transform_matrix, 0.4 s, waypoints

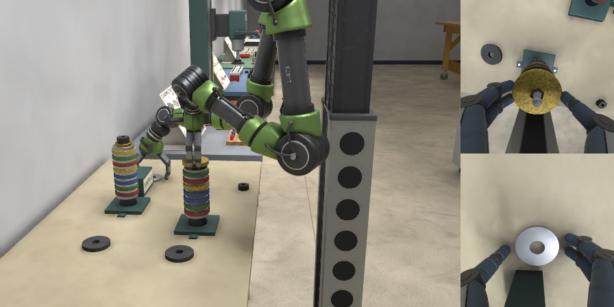R 537 -352 17, 0 0 -100, -99 -13 0, 84, tips 0 -51 145, 12 50 146, -12 50 147. L 304 45 214, -1 0 -100, 7 -100 0, 69, tips 0 44 145, 12 -43 146, -12 -42 146. Base. Camera 82 1358 631, 9 -95 -29, -100 -9 -1
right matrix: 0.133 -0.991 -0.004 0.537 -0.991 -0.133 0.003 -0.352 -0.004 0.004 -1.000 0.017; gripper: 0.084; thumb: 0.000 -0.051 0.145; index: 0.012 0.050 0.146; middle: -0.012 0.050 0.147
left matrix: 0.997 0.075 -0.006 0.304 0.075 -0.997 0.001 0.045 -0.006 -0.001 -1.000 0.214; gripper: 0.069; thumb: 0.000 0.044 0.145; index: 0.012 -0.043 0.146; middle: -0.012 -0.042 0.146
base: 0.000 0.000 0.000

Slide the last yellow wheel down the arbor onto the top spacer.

right matrix: 0.133 -0.991 -0.004 0.537 -0.991 -0.133 0.003 -0.352 -0.004 0.003 -1.000 0.016; index: 0.012 0.050 0.147
left matrix: 0.997 0.075 -0.006 0.304 0.075 -0.997 0.000 0.045 -0.006 -0.001 -1.000 0.214; gripper: 0.077; thumb: 0.000 0.048 0.145; index: 0.012 -0.047 0.146; middle: -0.012 -0.047 0.146
